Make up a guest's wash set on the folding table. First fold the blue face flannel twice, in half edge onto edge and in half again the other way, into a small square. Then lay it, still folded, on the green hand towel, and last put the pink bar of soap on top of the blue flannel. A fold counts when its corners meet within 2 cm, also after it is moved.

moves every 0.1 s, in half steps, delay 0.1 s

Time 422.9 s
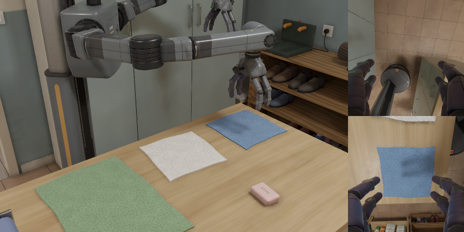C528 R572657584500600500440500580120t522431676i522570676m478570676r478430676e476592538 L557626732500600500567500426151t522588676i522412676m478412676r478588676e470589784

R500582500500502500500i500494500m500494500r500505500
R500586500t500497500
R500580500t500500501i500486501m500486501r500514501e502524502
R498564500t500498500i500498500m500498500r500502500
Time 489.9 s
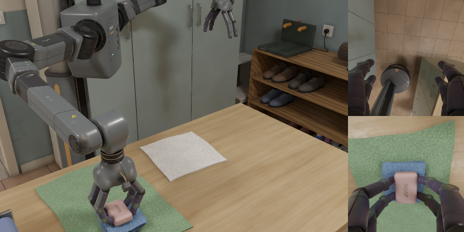C528 R459678446500600500415500447048t522466676i522534676m478534675r478466676e379590511 L557626732500600500567500426151t522588676i522412676m478412676r478588676e470589784

Rt500499500i500501500m500501500r500499500
Rt500498500i500503500m500503500r500498500
Rt500497499i500504500m500503500r500497500
Rt500492500i500508500m500508500r500492500
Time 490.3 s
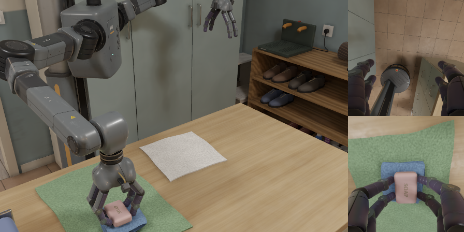C528 R459678446500600500415500447055t522463676i522537676m478537676r478463676e379590511 L557626732500600500567500426151t522588676i522412676m478412676r478588676e470589784

Rr500493500
Ri500504500m500505500
hold
hold
hold
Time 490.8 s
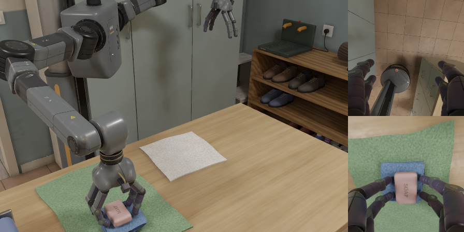C528 R459678446500600500415500447067t522456676i522543676m478543676r478457676e379590511 L557626732500600500567500426151t522588676i522412676m478412676r478588676e470589784

hold
R500478500
R498452500e488502504
R490428504
R478418509
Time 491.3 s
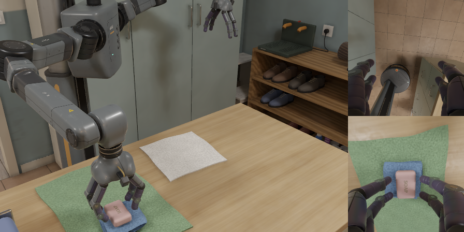C528 R458669446500600500415500447067t522456676i522543676m478543676r478457676e376590512 L557626732500600500567500426151t522588676i522412676m478412676r478588676e470589784

R458422513
R438432518
R427446524
R419458528e433484542
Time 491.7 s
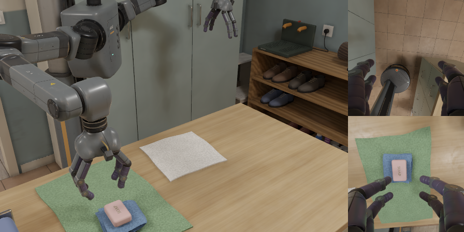C528 R446654450500600500415500447067t522456676i522543676m478543676r478457676e365584519 L557626732500600500567500426151t522588676i522412676m478412676r478588676e470589784

R417462526
R419466526
R431472522
R446478518
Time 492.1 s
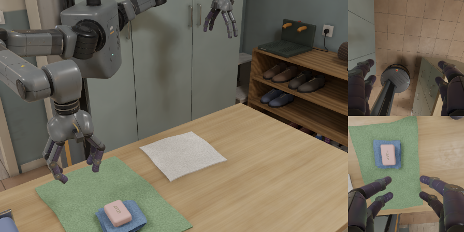C528 R429646456500600499415500447067t522456676i522543676m478543676r478457676e352581529 L557626732500600500567500426151t522588676i522412676m478412676r478588676e470589784

R472488509
R492496502
hold
hold
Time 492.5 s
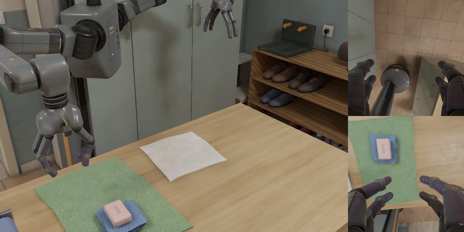C528 R425645457500600500415500447067t522456676i522543676m478543676r478457676e349580532 L557626732500600500567500426151t522588676i522412676m478412676r478588676e470589784

hold
hold
hold
hold
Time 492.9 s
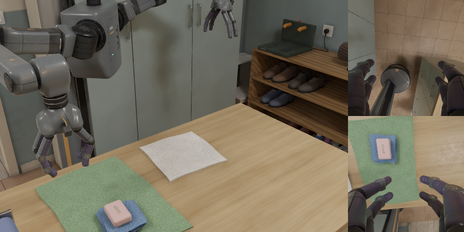C528 R425645457500600500415500447067t522456676i522543676m478543676r478457676e349580531 L557626732500600500567500426151t522588676i522412676m478412676r478588676e470589784

hold
hold
hold
R500500500
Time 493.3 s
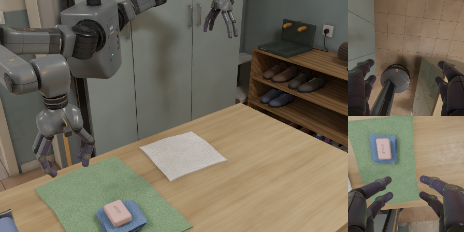C528 R425645457500600500415500447067t522456676i522543676m478543676r478457676e349580531 L557626732500600500567500426151t522588676i522412676m478412676r478588676e470589784

hold
hold
